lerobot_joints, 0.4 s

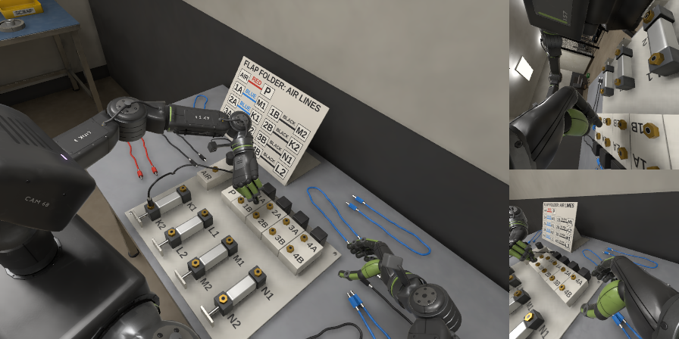R joints 57 82 -61 95 129 -49 -1, 468 -333 158, -11 67 -73, 99 17 1, 60, tips 15 10 125, 21 84 125, 4 85 125, -12 85 122, -28 87 110. L joints 88 13 -105 53 -21 81 39, 495 -41 115, 4 -60 -80, 91 35 -22, 0, tips 9 -54 118, 20 -34 118, 6 -45 70, -10 -40 61, -20 -40 55. Torso joints 408. Base. Camera 15 -362 826, 58 40 -71, 61 -79 6
{"right_j1.pos": 57.3, "right_j2.pos": 82.2, "right_j3.pos": -61.4, "right_j4.pos": 95.1, "right_j5.pos": 129.3, "right_j6.pos": -48.5, "right_j7.pos": -1.4, "right_grip.pos": 62, "right_thumb_x.pos": 15.0, "right_thumb_y.pos": 9.7, "right_thumb_z.pos": 124.6, "right_index_x.pos": 20.8, "right_index_y.pos": 84.4, "right_index_z.pos": 125.4, "right_middle_x.pos": 4.1, "right_middle_y.pos": 84.5, "right_middle_z.pos": 125.3, "right_ring_x.pos": -12.4, "right_ring_y.pos": 85.2, "right_ring_z.pos": 121.6, "right_little_x.pos": -27.9, "right_little_y.pos": 86.9, "right_little_z.pos": 109.6, "left_j1.pos": 88.3, "left_j2.pos": 13.1, "left_j3.pos": -105.0, "left_j4.pos": 53.5, "left_j5.pos": -20.9, "left_j6.pos": 80.7, "left_j7.pos": 39.1, "left_grip.pos": 0, "left_thumb_x.pos": 9.1, "left_thumb_y.pos": -53.8, "left_thumb_z.pos": 118.2, "left_index_x.pos": 19.8, "left_index_y.pos": -34.4, "left_index_z.pos": 118.2, "left_middle_x.pos": 6.3, "left_middle_y.pos": -44.9, "left_middle_z.pos": 70.4, "left_ring_x.pos": -9.6, "left_ring_y.pos": -40.5, "left_ring_z.pos": 60.6, "left_little_x.pos": -20.5, "left_little_y.pos": -40.0, "left_little_z.pos": 54.6, "t1.pos": 407.8, "forward.pos": 0.0, "left.pos": 0.0, "turn_left.pos": 0.0}

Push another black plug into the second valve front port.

{"right_j1.pos": 57.2, "right_j2.pos": 82.2, "right_j3.pos": -61.4, "right_j4.pos": 95.1, "right_j5.pos": 129.3, "right_j6.pos": -48.5, "right_j7.pos": -1.5, "right_grip.pos": 62, "right_thumb_x.pos": 15.2, "right_thumb_y.pos": 9.6, "right_thumb_z.pos": 124.6, "right_index_x.pos": 20.8, "right_index_y.pos": 84.1, "right_index_z.pos": 125.4, "right_middle_x.pos": 4.1, "right_middle_y.pos": 84.7, "right_middle_z.pos": 125.3, "right_ring_x.pos": -12.5, "right_ring_y.pos": 85.3, "right_ring_z.pos": 121.6, "right_little_x.pos": -27.9, "right_little_y.pos": 86.8, "right_little_z.pos": 109.6, "left_j1.pos": 86.9, "left_j2.pos": 12.8, "left_j3.pos": -105.1, "left_j4.pos": 52.3, "left_j5.pos": -21.5, "left_j6.pos": 80.6, "left_j7.pos": 37.8, "left_grip.pos": 0, "left_thumb_x.pos": 18.1, "left_thumb_y.pos": -69.8, "left_thumb_z.pos": 110.4, "left_index_x.pos": 22.5, "left_index_y.pos": -21.8, "left_index_z.pos": 109.6, "left_middle_x.pos": 6.2, "left_middle_y.pos": -45.3, "left_middle_z.pos": 66.0, "left_ring_x.pos": -10.0, "left_ring_y.pos": -41.4, "left_ring_z.pos": 56.9, "left_little_x.pos": -20.5, "left_little_y.pos": -39.9, "left_little_z.pos": 52.6, "t1.pos": 407.8, "forward.pos": 0.0, "left.pos": 0.0, "turn_left.pos": 0.0}
